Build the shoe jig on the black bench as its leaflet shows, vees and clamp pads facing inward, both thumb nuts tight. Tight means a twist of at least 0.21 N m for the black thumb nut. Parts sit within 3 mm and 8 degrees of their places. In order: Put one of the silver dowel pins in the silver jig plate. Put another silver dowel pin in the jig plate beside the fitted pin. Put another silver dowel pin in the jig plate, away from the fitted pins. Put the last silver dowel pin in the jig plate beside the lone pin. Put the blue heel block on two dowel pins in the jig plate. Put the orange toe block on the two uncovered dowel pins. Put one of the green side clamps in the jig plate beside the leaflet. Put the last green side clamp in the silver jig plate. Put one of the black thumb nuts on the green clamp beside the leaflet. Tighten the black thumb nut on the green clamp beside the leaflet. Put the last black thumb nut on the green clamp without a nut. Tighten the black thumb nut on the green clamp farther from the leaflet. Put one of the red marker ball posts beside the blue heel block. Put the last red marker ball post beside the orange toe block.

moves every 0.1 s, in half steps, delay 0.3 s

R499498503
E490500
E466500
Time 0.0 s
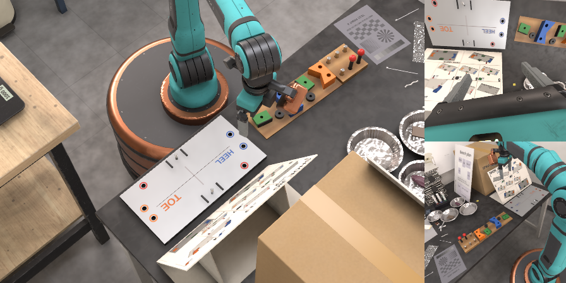C559 R514812451500600500551500586110

E437500
E419501
E422501
E446501
hold
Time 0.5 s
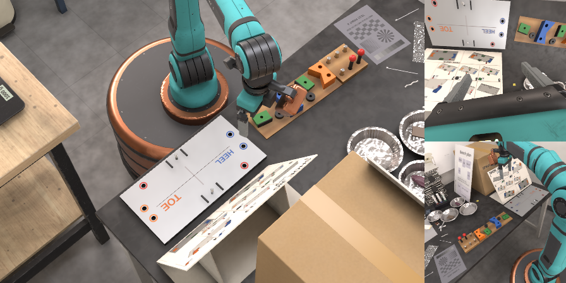C559 R514812451500600500551500586110

hold
hold
hold
hold
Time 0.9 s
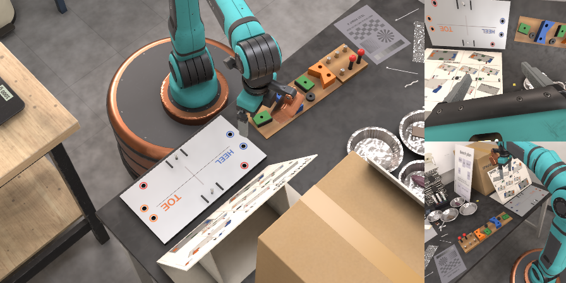C559 R514812451500600500551500586110

hold
R506500515499498498500
R516502527498496497500
R528504546496494493500
R537508559495492491500
R548514576493490488500
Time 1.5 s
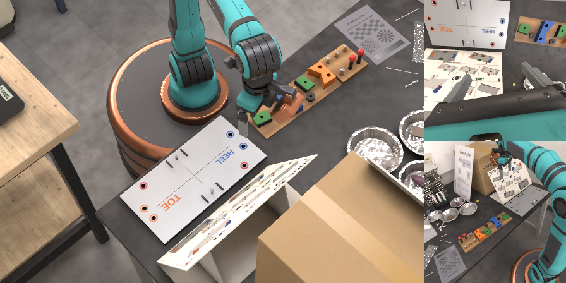C559 R514812451500600500551500586110

R558518589493488488460
R568520602492486484460
R571522610492486484460
R572526612493484481460
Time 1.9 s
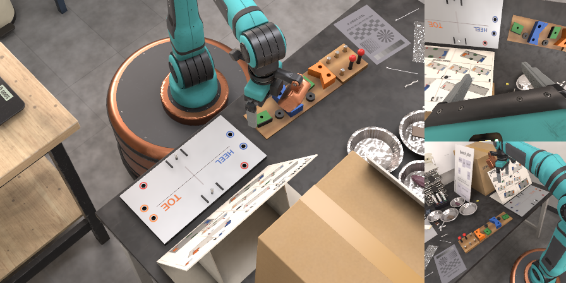C559 R520814460505600497547500588110

R574528614494484481469
R574530612494484481500
R575530612494484481500
R573532612495484481500
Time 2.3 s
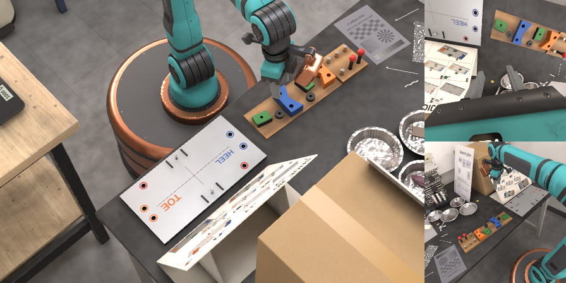C559 R533819479514599493539501592039

R574536612495484480500
R573538611496486480500
R574540610497486482500
R573542609497484482500
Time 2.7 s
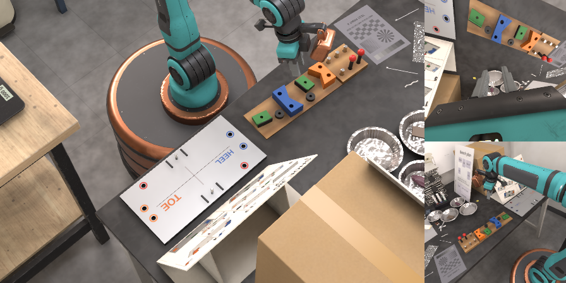C559 R546824498525596491530501595028

R572546608500484482500
R571552607500484480500
R569556605498486480500
R568564600499486482500
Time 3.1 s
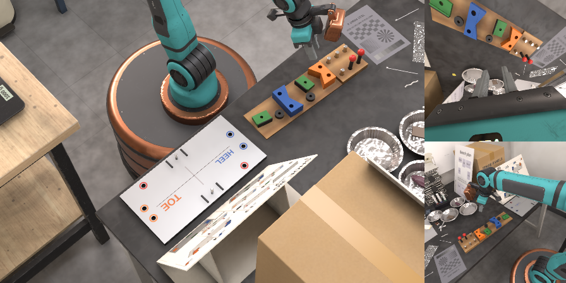C559 R559832517535593491522501598028

R563570594500486484500
R555574579500488486500
R543574564501492488500
R530572543501494492500
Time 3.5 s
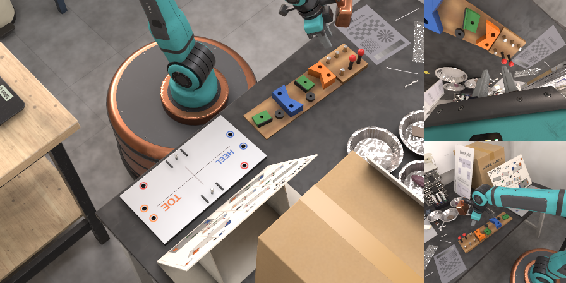C559 R572842535546589493513501599028

R520566528501496494500
R511552515
R506538506
R502520502
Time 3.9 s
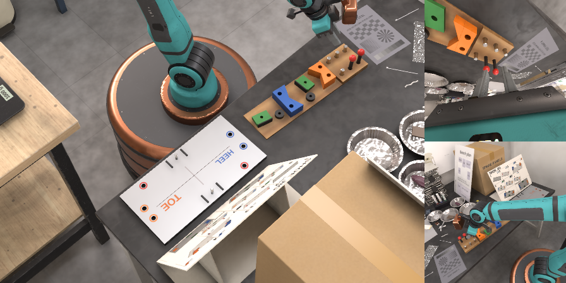C559 R580855547552585496507501600028

hold
hold
hold
hold
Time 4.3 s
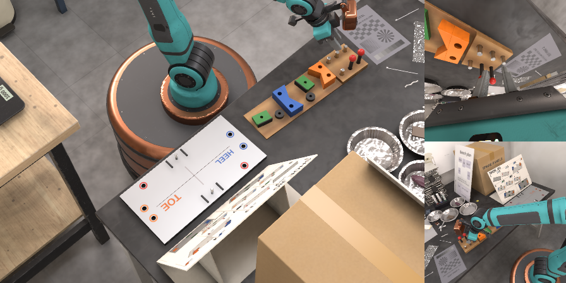C559 R582863549553585496506500600028

hold
hold
R498496502
hold
hold
R498498500
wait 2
R502520500
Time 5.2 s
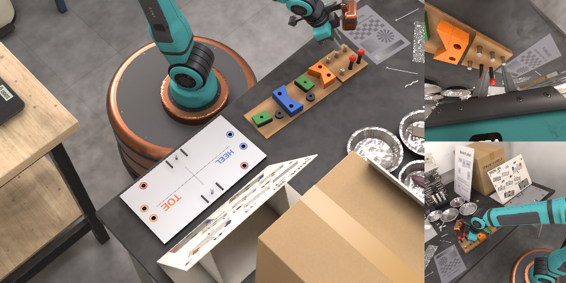C559 R582863549553585497506500600028

R506540498
R508554497
R508552497
R504540500
R502528500
R500514502
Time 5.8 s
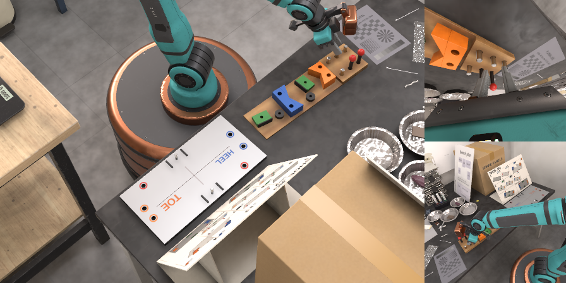C559 R583869549553585497506500600028

hold
hold
R498498500500500500472
hold
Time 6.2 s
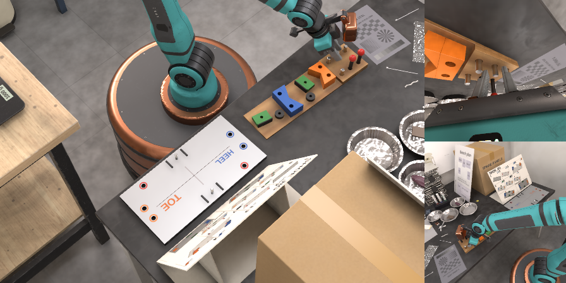C559 R584875548553585497506500600028

hold
hold
hold
hold
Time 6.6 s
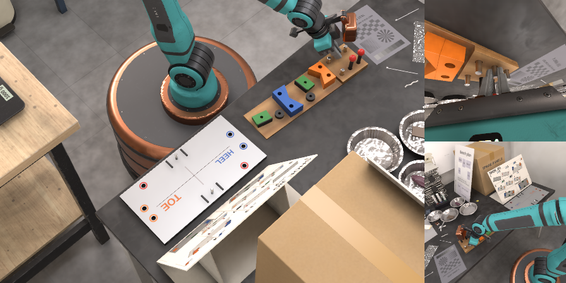C559 R584875548553585497506500600010

R500484500
R498468500
R494446496500502500500
R485434489500506498500
R462436469500514500500
R436444447500524500500
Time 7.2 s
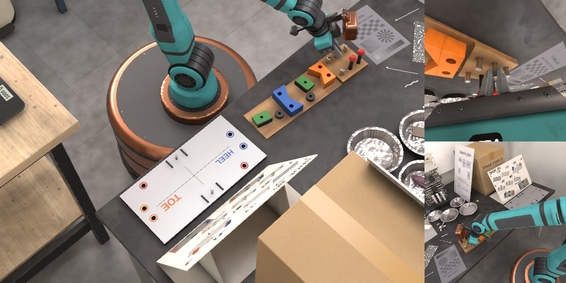C559 R584872548553585497506500600010

R412456426498534500500
R399468415498540500500
R393478410498544500500
R392484408498544500500
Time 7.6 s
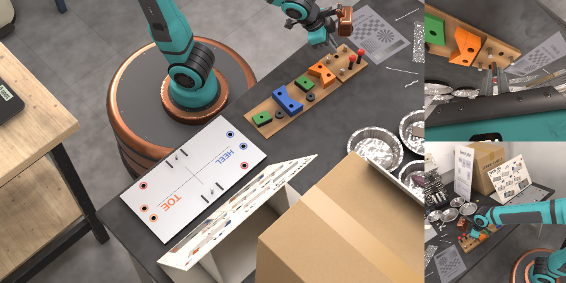C559 R576862542553585492516499599010

R390490408498544501500
R387494407498544501500
R388496410498544501500
R389498409499544503500
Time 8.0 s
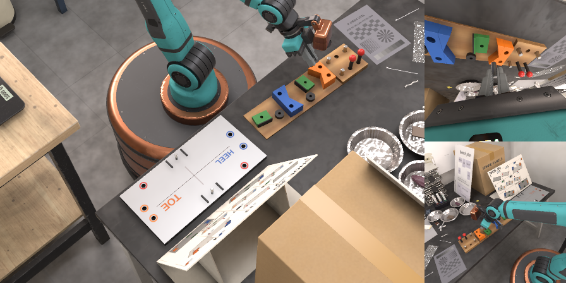C559 R558858527550584479540499592010

R388502408498546504500
R388506407498546504500
R388510409497544503500
R387512409499544501500
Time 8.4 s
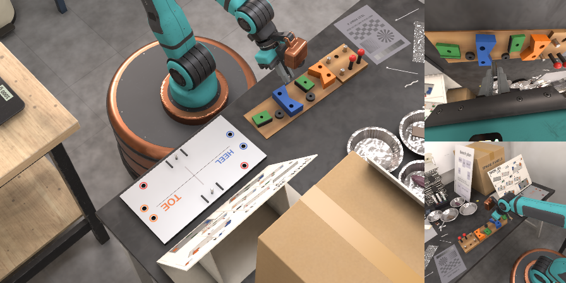C559 R539857511543584467562499578010

R389516412499544501500
R391520412499544502500
R400526420499540502500
R410530428499534502500
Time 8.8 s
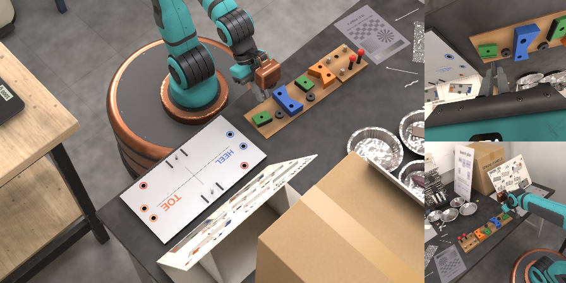C559 R520859495532584457581499559010

R429536446499526502500
R447542461499520502500
R470540479
R486534491499506502500
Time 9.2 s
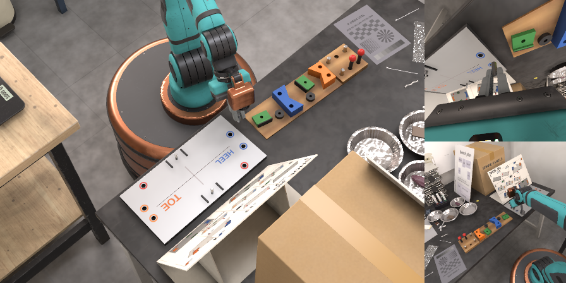C559 R503864481522584451592499539010

R497522497
hold
hold
hold
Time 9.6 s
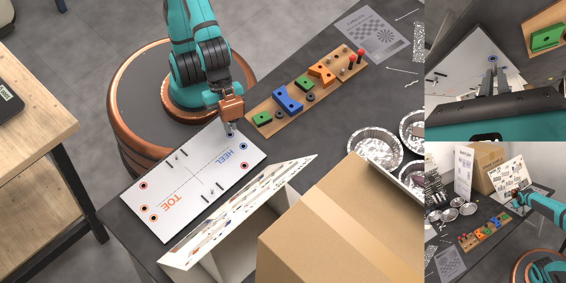C559 R498870477518584450594500533010

R497498501
R497500501
R497504501
R497508501
R497510501
R500512500
R500512500
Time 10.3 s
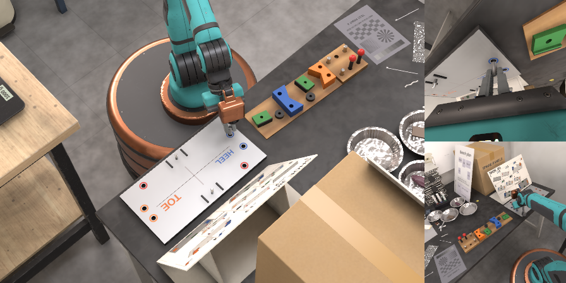C559 R498872477517585449595500533010

R499514502
R497514501
R497510501
hold
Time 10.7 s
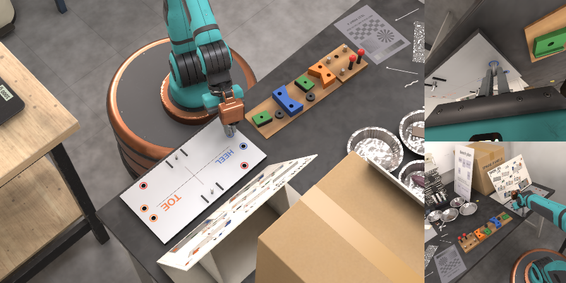C559 R498874477517584449595500533010

hold
R497500501500500500518
hold
hold
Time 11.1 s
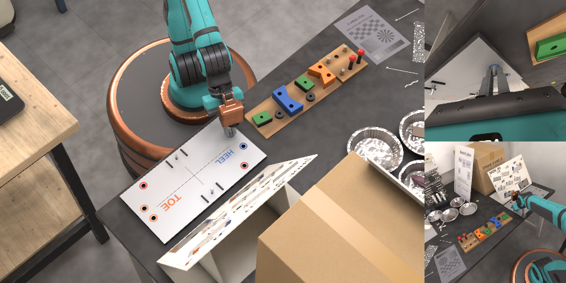C559 R498876477518584449595500533010

R500498500
hold
hold
hold
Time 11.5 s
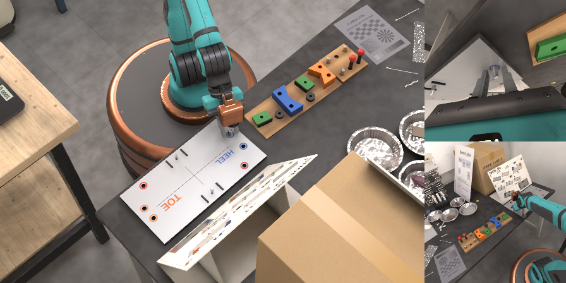C559 R498876477518584449595500533028

R498486499
R499470502
R506452506500498500500
R516442516500496500500
R538440532500490500500
R558446552500484500500
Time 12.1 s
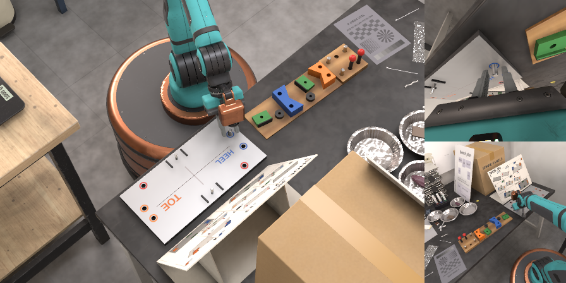C559 R498874477518584449595500533028

R577454569500476500500
R589460579500474500500
R598468585501472498500
R602474588501470498500
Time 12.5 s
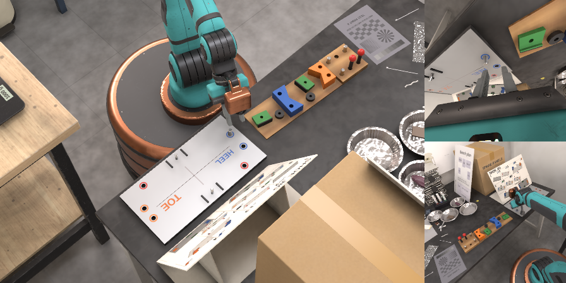C559 R504865482520584450593500537028

R602478589501470498500
R602482590501470498500
R603484588501470498500
R603488590502470497500
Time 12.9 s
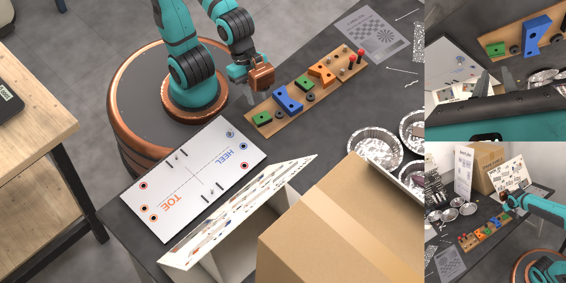C559 R520858496527584454586501552028

R603490589501470498500
R604492591501470498500
R604494591501468499500
R604498591503468497500
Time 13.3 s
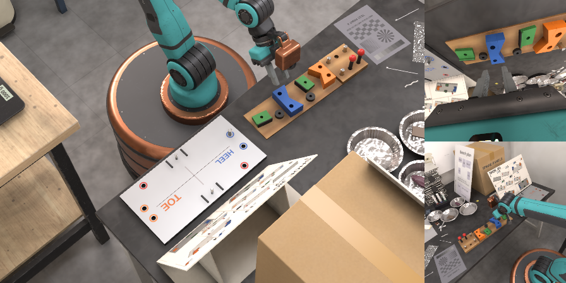C559 R538855512535584459575501566028

R603500590503470497500
R604504591502470499500
R602506589502470499500
R601510587502470499500
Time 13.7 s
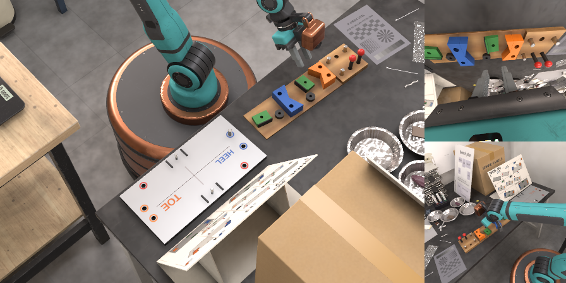C559 R556854527542584466562501578028

R591514578502474499500
R581518570502476499500
R566524557502482499500
R552530542502486499500
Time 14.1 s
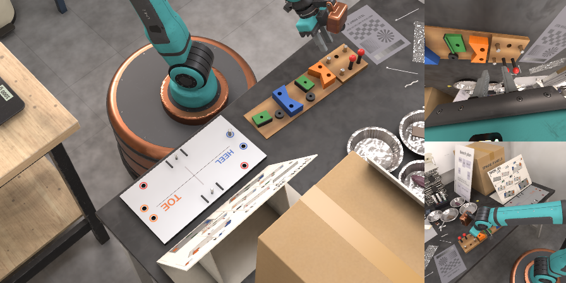C559 R574855543547584474548501588028

R532530525
R517528510
R505518502501498497500
hold
